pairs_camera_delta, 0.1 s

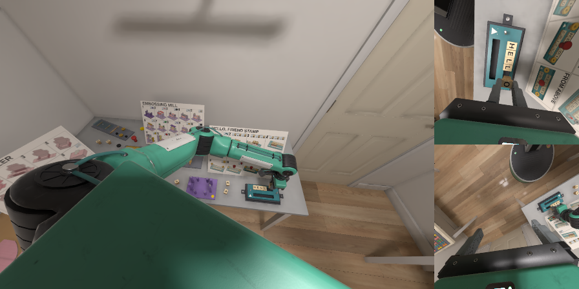R 528 173 278, 0 62 78, -88 -38 30, 110. L 290 213 762, 0 62 79, 12 -78 61, 23. Base. Head 29 52. Camera 821, 0 -62 -78

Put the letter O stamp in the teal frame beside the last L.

R: position x=+0 y=+0 z=+0 rotation rx=-0.1 ry=+0.0 rz=+0.0 | L: position x=+0 y=+7 z=+8 rotation rx=+0.1 ry=+0.0 rz=-0.1 grip=-23 | base forward=+0 left=+0 turn_left=+0.0
